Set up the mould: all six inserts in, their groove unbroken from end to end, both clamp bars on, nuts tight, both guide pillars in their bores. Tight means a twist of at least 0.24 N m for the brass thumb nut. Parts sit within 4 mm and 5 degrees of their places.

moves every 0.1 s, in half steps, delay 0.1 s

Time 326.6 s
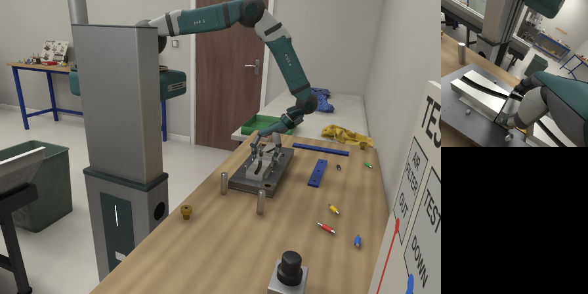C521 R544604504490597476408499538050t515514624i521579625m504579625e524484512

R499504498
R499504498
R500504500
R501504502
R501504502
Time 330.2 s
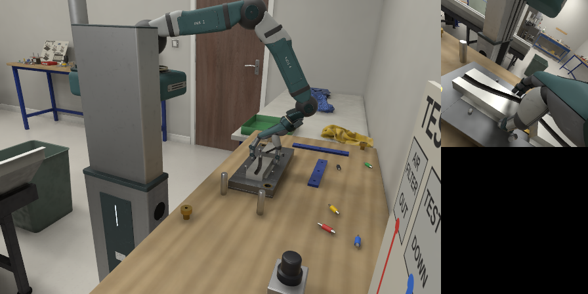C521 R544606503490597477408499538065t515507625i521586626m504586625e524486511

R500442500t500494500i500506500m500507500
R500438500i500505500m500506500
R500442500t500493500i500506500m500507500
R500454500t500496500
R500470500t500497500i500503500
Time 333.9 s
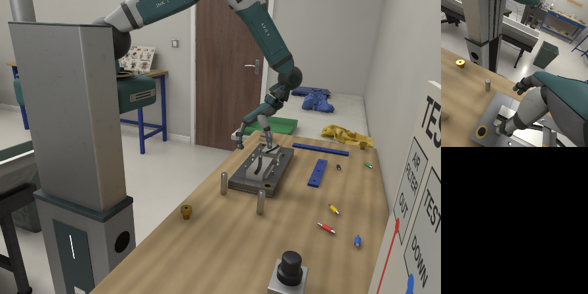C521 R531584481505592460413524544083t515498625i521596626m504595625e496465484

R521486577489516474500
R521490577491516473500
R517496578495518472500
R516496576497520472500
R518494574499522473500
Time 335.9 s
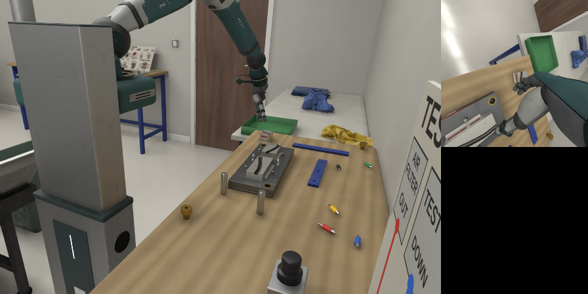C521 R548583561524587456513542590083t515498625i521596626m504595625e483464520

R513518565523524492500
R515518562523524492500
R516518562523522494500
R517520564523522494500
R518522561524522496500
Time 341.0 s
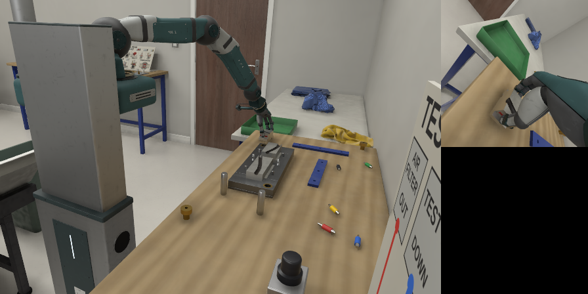C521 R559610595519597488554500584050t516514625i521579625m504579625e487500533

R502420493
R502422470500504500500
R502436446500508500500
R501450427500510500500
R499462419498510501500
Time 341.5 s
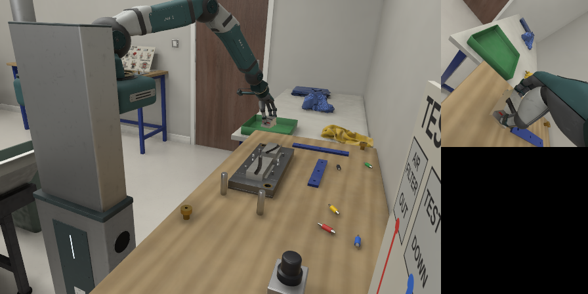C521 R560592587519597488557499582050t516514625i521579625m504579625e486482529

R498472414498510501500
R497478410498512501500
R496482408499512502500
R495486410500512500500
R491490411500512500500
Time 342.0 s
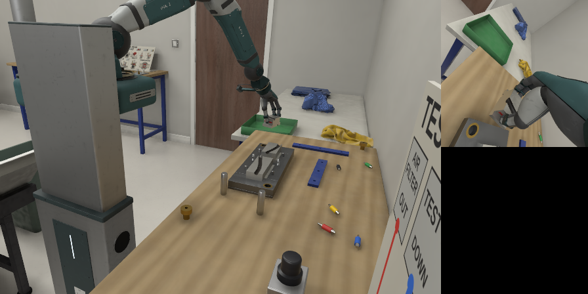C521 R558585563518597485565500576050t516514625i521579625m504579625e486466518

R486492409498514501500
R482492410498514501500
R478492411498512501500
R474494412498512501500
R472496416500514500500
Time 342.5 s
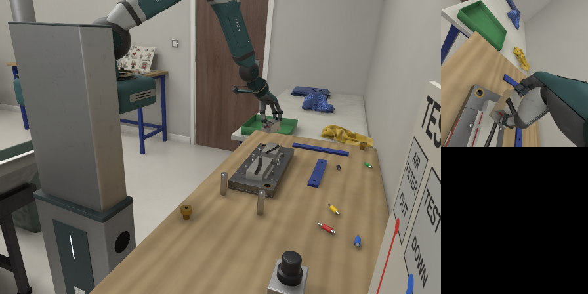C521 R553584540516597483574500567050t516514625i521579625m504579625e485457508

R476498432501512502500
R483500451499508502500t502537489
R493500473
hold
hold
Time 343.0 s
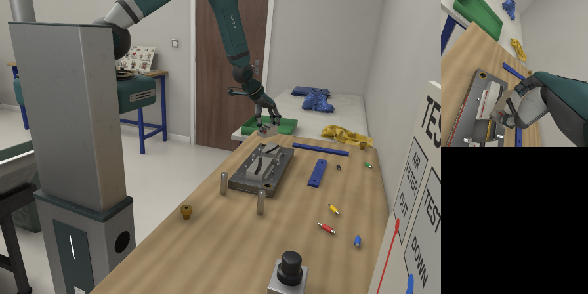C521 R548584526514597482579500561050t516515624i521579625m504579626e484452501

R500498500
hold
B505500500
B513500500
B522500500
B531500500
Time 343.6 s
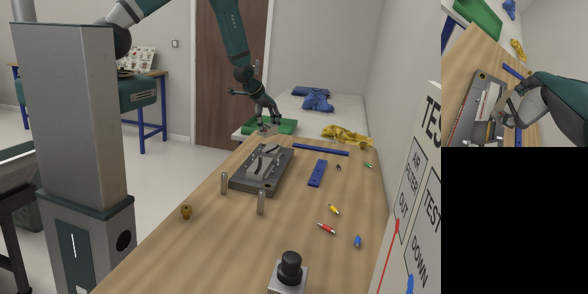C521 R549583528514597482579500562050t516515624i521579625m504579626e485452503

B539500500
B547500499
B553500499
B559500499
B563500500
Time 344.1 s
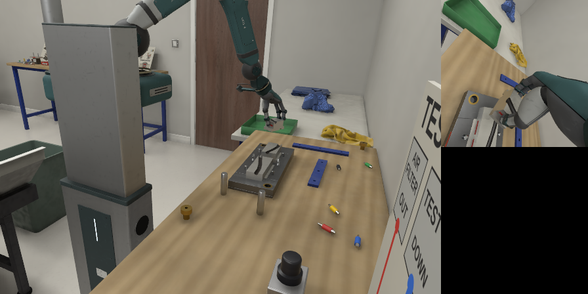C521 R559583549514597482579500561050t516515624i521579625m504579626e495452524

Rt501537489 B567500500
B568500500
B569500499
B568500499
B566500499
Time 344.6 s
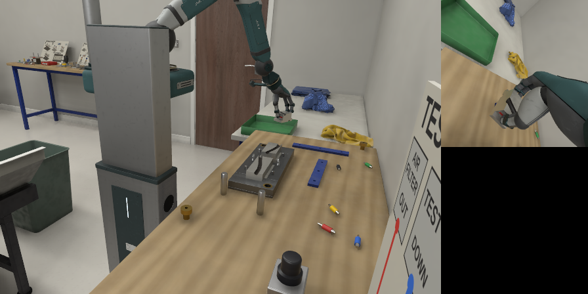C521 R575584582514597482579500561050t515515624i521579625m504580626e510452556

B563500500
B558500500
B553500499
B547500499
B539500500
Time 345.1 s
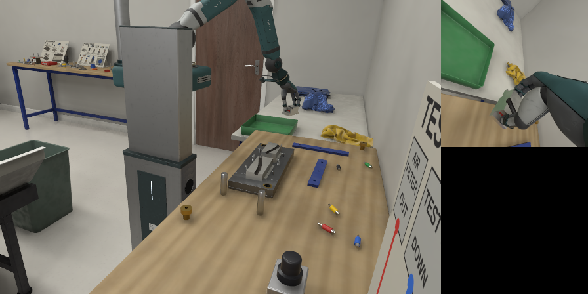C521 R590584611514597482579500561050t515515624i521579625m504580626e525452586

B531500500
B522500500
B513500500
hold
hold
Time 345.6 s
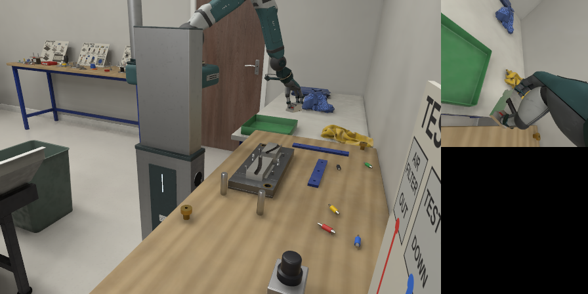C521 R597584625514597482579501561050t515515624i521579625m504580626e532452600

R493496481500502500500 B500500500
R486498462500506500500
R479498445500510500500
R473498429500514500500
R470500419500516500500
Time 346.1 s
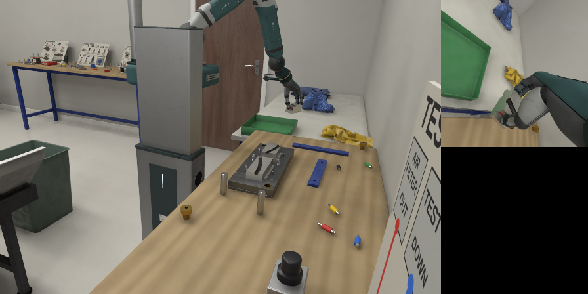C521 R594583618513597481582500558050t515515624i521579625m504580626e531451597

R470500419500516500500
R471500421500516500500
R470500419500518500500
R470500419500518500500
R468502419498518501500
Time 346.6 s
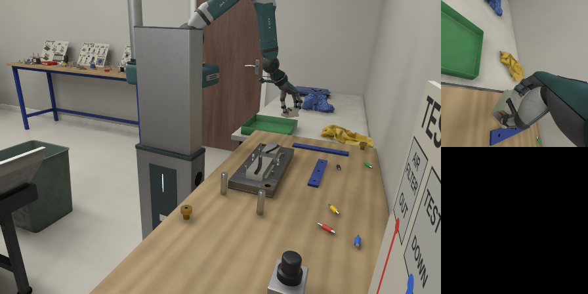C521 R585584597510597480590500544050t514515624i521579625m504580626e530447587

R468500418498518501500
R468498418498520501500
R468500418500522500500
R468504418500522500500
R468504418498522501500
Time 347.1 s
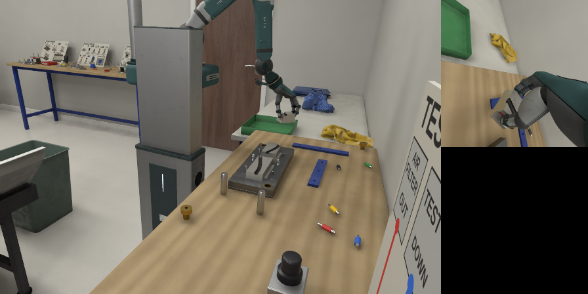C521 R576584576506597479596500527050t514515624i521579625m504580626e529445576

R466504418498522501500
R465506416498524501500
R465506414498524501500
R465504416498524501500
R466504418500524500500
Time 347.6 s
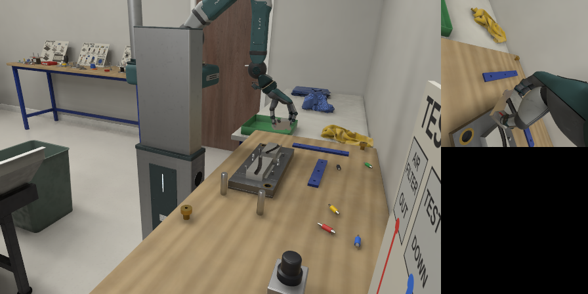C521 R567586554501597477600500505050t514515624i521579625m504580626e529446563

R464506419500524500500
R464508419500524500500
R464512419500524500500
R464514419498524501500t503537489
R466518420498524501500
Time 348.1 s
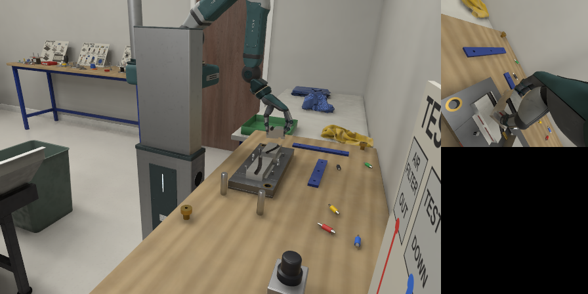C521 R557588533496597478598500482050t514515624i521579625m504580626e526448549

R469520423500522500500
R475516436500518500500
R479512454500514500500
R488506472
R492504486
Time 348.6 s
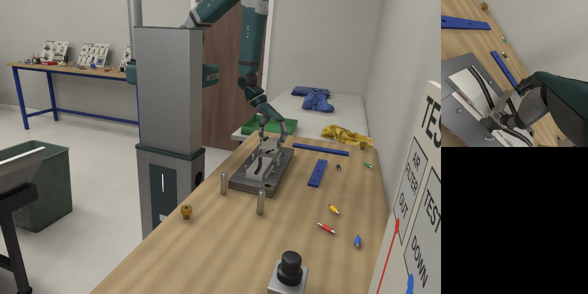C521 R550593516492597479593500464050t514515624i521579625m504580626e523453537

R494500493500502500500
hold
hold
R500500500
hold
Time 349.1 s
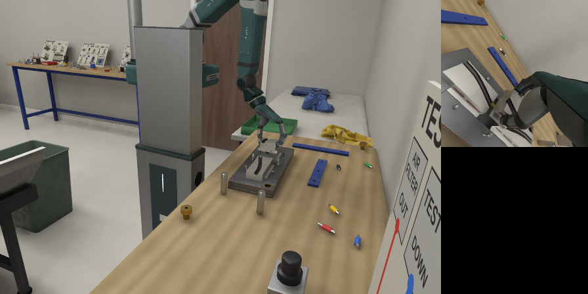C521 R549594514491597479592500462050t514515624i521579625m504580626e522453535

hold
hold
R498500501
R498504499
R498510499
R496512499500500500500t504537489
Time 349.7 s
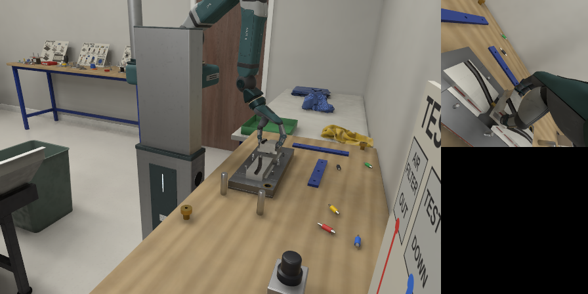C521 R549595514491597479592500462050t514515624i521579625m504580626e523454535

R496510499
R498506501
R498502501
R498500501500502500500
hold
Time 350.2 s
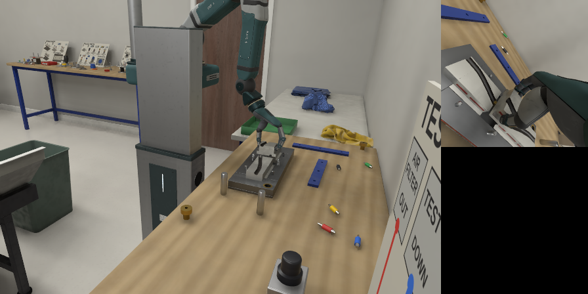C521 R548597514491597479592500462050t516515624i521579625m504579626e524457533

R500500500500500500500
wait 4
R500500500
R500502500500498500500
R500504500
R498506501500498500500
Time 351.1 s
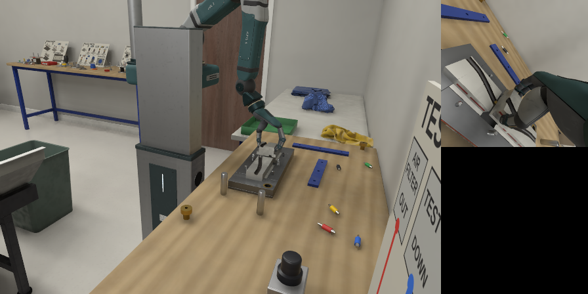C521 R548598514491597479592500462050t516515624i521579625m504579626e524457533

R498506501
R500504500
R500504500500500500500
R500506500
R500506500
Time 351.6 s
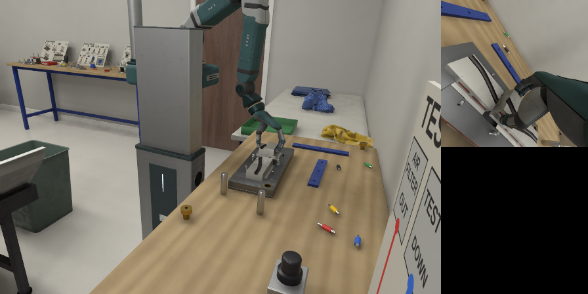C521 R548600514491597479593500462050t516515624i521579625m504579626e525459532

R500504500
R500504500
R500504500
R500504500t502537489i500476494
R500504500
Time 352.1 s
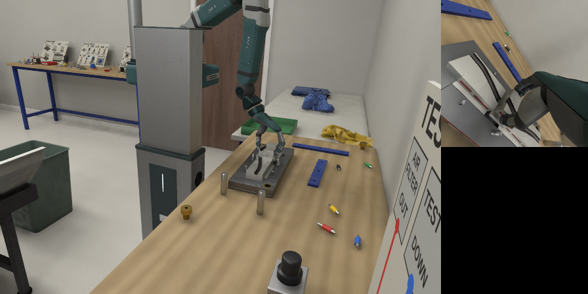C521 R548602514491597479593500462050t516515624i521579625m504579626e526461532

R500506500
R500506500
R500506500
R500504500
R498502501
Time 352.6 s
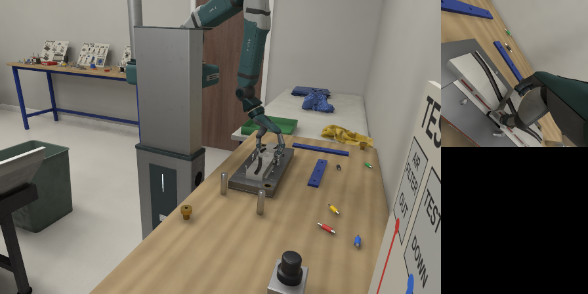C521 R548604514491597479593501462050t515515624i521579625m504579626e527463531

hold
R500500500
hold
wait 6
R498500501
R499502502
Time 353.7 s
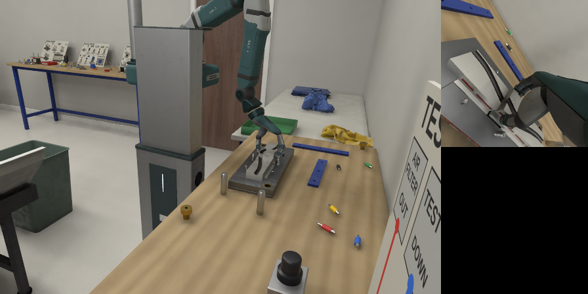C521 R548604514491597479593500462050t515515624i521579625m504579626e528464531

R499502502502502499500
R498502501
R500502500
R500504500
R500504500
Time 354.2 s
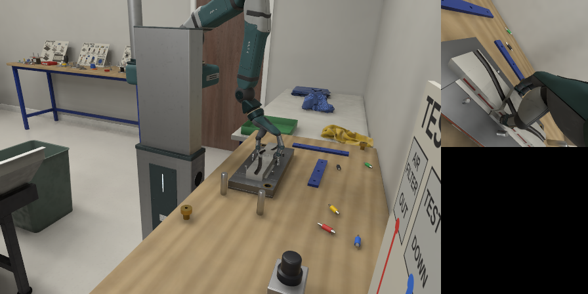C521 R548605514491597480592501461050t515515624i521579625m504579626e528465530

R500506500
R500498500
hold
hold
hold
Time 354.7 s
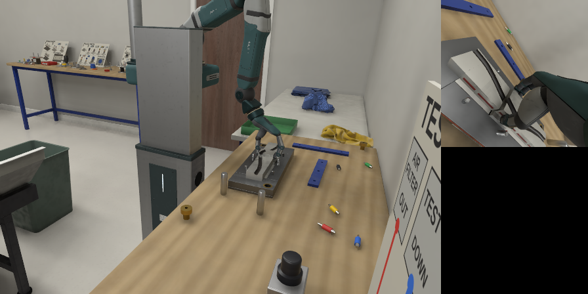C521 R548605514491597480592501461050t515515624i521579625m504580626e528465530

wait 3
R502498501
hold
hold
R500500500
hold
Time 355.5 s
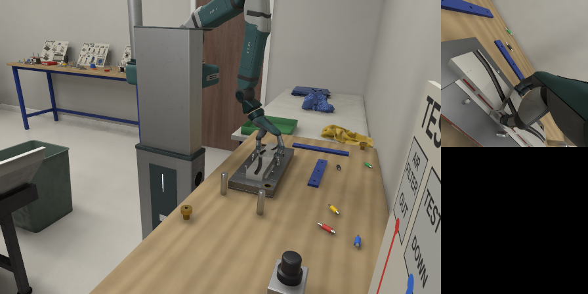C521 R548605514491597480592501461050t515515624i521579625m504580626e528465530

R500502500
R500502500
R498504501
R498504501
R500504500
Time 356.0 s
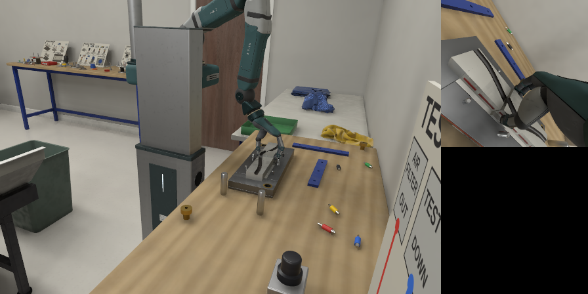C521 R548606514491597480592500461050t515515624i521579625m504580626e528466530

R500504500
R498504501
R498504501
hold
R498502501
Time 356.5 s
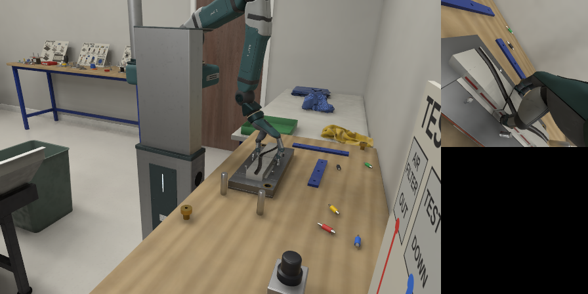C521 R548608514491597480592500461050t515515624i521579625m504580626e529467529

R500502500
hold
hold
hold
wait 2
R499502498t501519497i499488499m500492499
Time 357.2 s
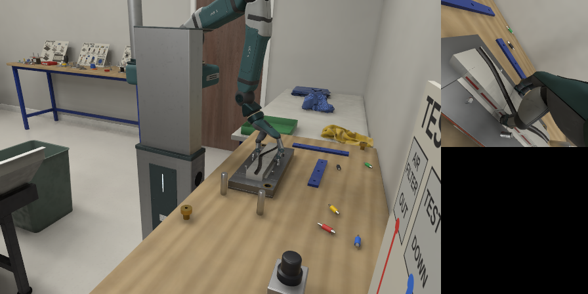C521 R548608514491597480592500461050t515515624i521579625m504580626e529468529

Rt499500500i500499500m500499500
Rt500498500i500502500m500502500
Rt500496500i500504500m500504500
Rt500491500i500509500m500509500
Rt500493500i500509500m500510500
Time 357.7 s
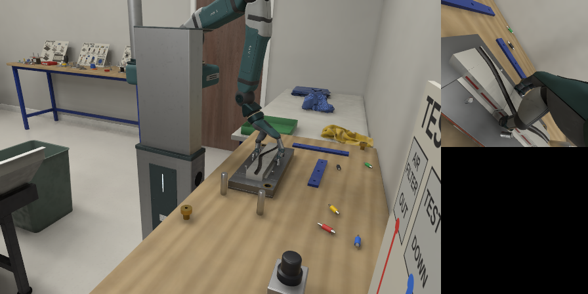C521 R548608514491597480592500461057t515511624i521582625m504582626e529468529

Rt500497500i500502500m499508499
Rt500501500m499505499
R500492500t500502500m499504499
R499478498
R499464498m499502500
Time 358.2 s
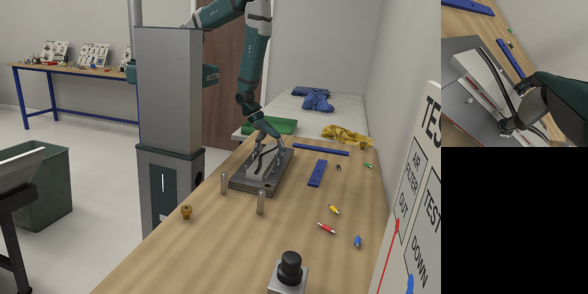C521 R548607514491597480592501462067t515507624i521586625m505591625e529467529

R500450500m499500500
R500440500m499499501
R498438501m500495501
R498446499m500495500
R499458498
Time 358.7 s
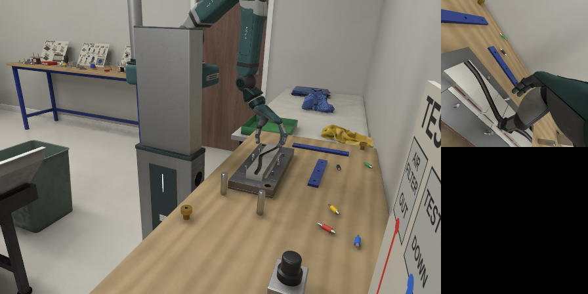C521 R548593514491597479592500461066t515507624i521586625m504589626e522454535

R500472500
R500486500
R500494500
hold
R500498500
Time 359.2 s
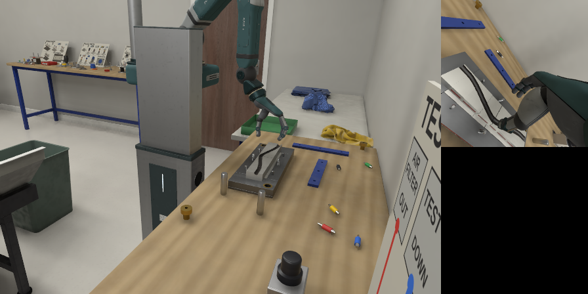C521 R548587514491597480592500461065t515507624i521586625m504587625e518447539

hold
hold
hold
B496500500
B484500500
B471500500
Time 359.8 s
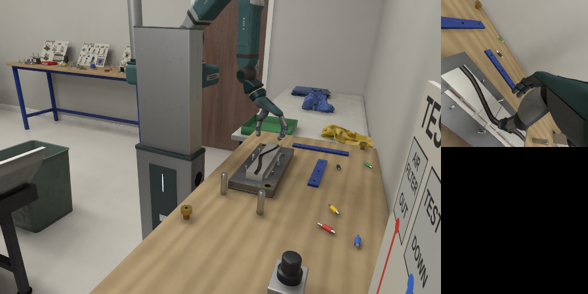C521 R548587514491597480592501461065t515507624i521586625m504587625e517447538

B466500500
B473500500
hold
hold
hold
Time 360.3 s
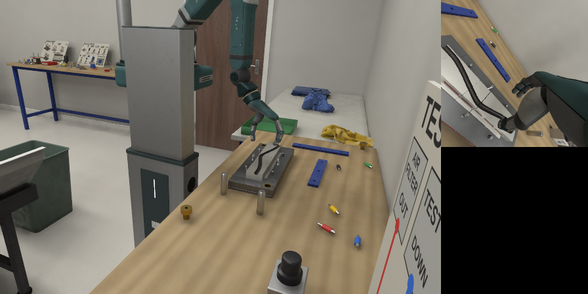C521 R542587501491598480592501461065t515507624i521586625m504587625e512447526

hold
hold
hold
hold
hold
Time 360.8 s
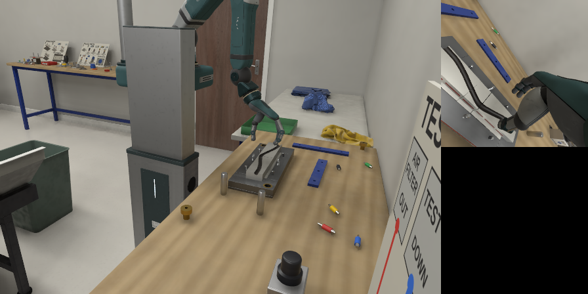C521 R543587502491598480592501461065t515507624i521586625m504587625e512447527

hold
R518500499503502497500
R541502499509506495500
R564504500513510493500
R579508500516512492500t500504500i500497500m500496500
